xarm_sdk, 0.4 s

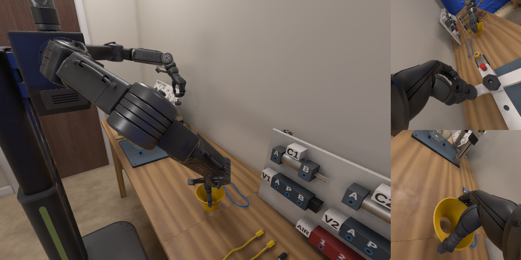R 402 -395 74, 0 1 -100, 52 86 1, 81, tips 12 -19 99, 18 95 101, 3 94 103, -11 93 101, -23 84 88. L 581 144 286, 0 0 -100, -24 97 0, 31, tips 13 -16 104, 20 -60 105, 5 -60 105, -9 -36 47, -18 -35 43. Base. Camera 59 -813 590, 50 75 -44, 83 -55 2
right.set_servo_cartesian([401.6, -395.3, 73.8, 179.6, 0.0, 148.9])
right.set_gripper_position(850)
right.move_thumb(12.4, -19.5, 98.5)
right.move_index(18.0, 95.0, 101.4)
right.move_middle(3.0, 94.0, 103.2)
right.move_ring(-10.7, 93.3, 100.5)
right.move_little(-22.7, 84.4, 87.6)
left.set_servo_cartesian([580.8, 144.3, 285.8, 179.7, 0.0, -166.1])
left.set_gripper_position(324)
left.move_thumb(13.3, -16.4, 104.5)
left.move_index(20.4, -59.7, 105.2)
left.move_middle(5.4, -59.9, 105.5)
left.move_ring(-8.6, -35.7, 47.0)
left.move_little(-18.3, -35.3, 42.6)
base.move(0.0, 0.0, 0.0)

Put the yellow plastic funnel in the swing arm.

right.set_servo_cartesian([401.0, -395.0, 73.7, 179.7, 0.0, 148.9])
right.move_thumb(11.2, -15.3, 99.5)
right.move_index(17.0, 88.7, 103.6)
right.move_middle(3.3, 91.5, 103.6)
right.move_ring(-10.5, 91.2, 101.3)
right.move_little(-23.2, 86.5, 86.2)
left.set_servo_cartesian([581.1, 144.5, 283.7, 179.9, 0.2, -166.0])
left.set_gripper_position(166)
left.move_thumb(14.8, -38.6, 98.4)
left.move_index(19.1, -49.0, 102.9)
left.move_middle(5.1, -47.4, 101.3)
left.move_ring(-8.7, -35.9, 46.8)
left.move_little(-18.0, -35.3, 42.5)
base.move(0.1, 0.1, 0.0)
